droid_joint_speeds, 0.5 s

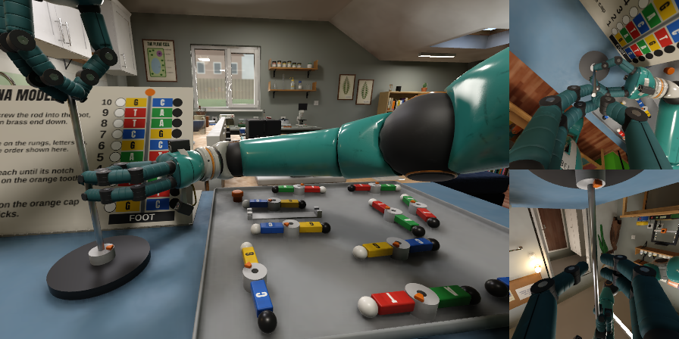R joints 74 31 -54 51 -24 77 -10, 530 41 126, -30 95 1, -95 -30 0, 16, tips 0 -17 145, 12 17 147, -12 16 147. L joints 118 42 -75 79 -76 97 2, 519 43 241, 0 1 -100, 48 -88 -1, 0, tips 0 5 144, 12 -9 147, -12 0 143. Torso joints 447. Base. Head -24 15. Camera 191 -38 217, 88 -39 -26, -40 -91 0

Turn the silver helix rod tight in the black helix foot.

[0.00, 0.00, 0.00, 0.00, 0.00, 0.00, 0.00, 0.87, 0.000, 0.000, 0.000, 0.000, 0.000, 0.000, 0.000, 0.000, 0.000, -0.04, 0.01, 0.05, 0.03, -0.04, 0.03, -0.68, 1.00, 0.000, 0.022, 0.014, 0.000, -0.016, 0.009, 0.000, -0.015, 0.008, 0.000, 0.000, 0.000, 0.000, 0.00, 0.00]
